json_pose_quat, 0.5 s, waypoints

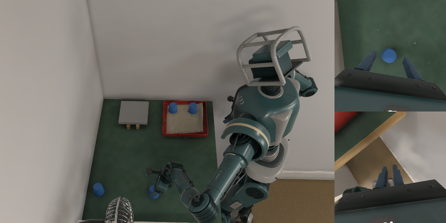R 230 -252 773, 50 0 -87, 0 -100 0, 16. L 371 363 885, 42 6 -90, 15 -99 0, 75. Base. Camera -50 1151 2421, 28 -60 -75, -90 -43 1
{"right": {"position": [0.230, -0.252, 0.773], "rotation": [0.001, -0.966, 0.002, -0.258], "gripper": 0.016}, "left": {"position": [0.371, 0.363, 0.885], "rotation": [0.015, -0.973, -0.075, -0.218], "gripper": 0.075}, "base": [0.000, 0.000, 0.000]}

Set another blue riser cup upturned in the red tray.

{"left": {"position": [0.376, 0.363, 0.850], "rotation": [0.015, -0.973, -0.075, -0.217], "gripper": 0.078}}
